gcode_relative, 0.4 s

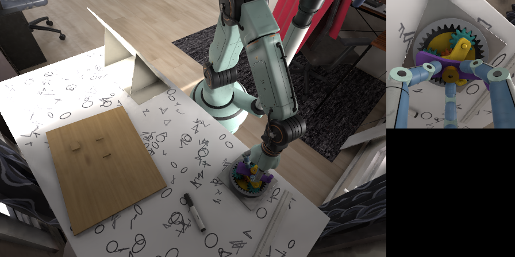R 262 312 81, 0 0 -100, 22 98 0, 33, tips 0 -24 147, 21 12 147, -21 12 147. Base. Camera 686 252 753, -54 -26 -80, -54 84 9

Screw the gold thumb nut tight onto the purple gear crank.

G91 G1 X0.0 Y0.0 Z0.0 A0.1 B0.0 C18.1 S32.7
